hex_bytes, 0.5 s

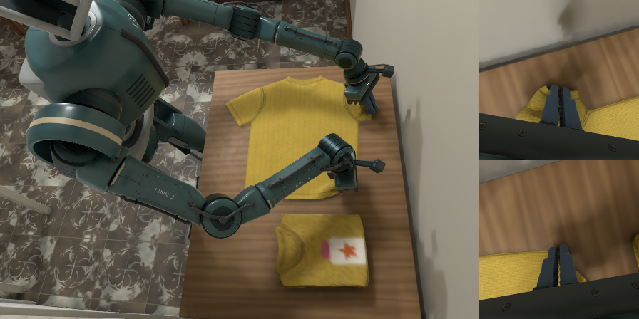R 175 904 352, 33 94 -3, -9 0 -100, 5. L 262 903 589, 40 87 -28, -58 0 -82, 4. Base. Camera 921, -14 89 44, 99 16 0

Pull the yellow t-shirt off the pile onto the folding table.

7FE7F77747F48927FAF2586183568B8A98586DFF1B800800800
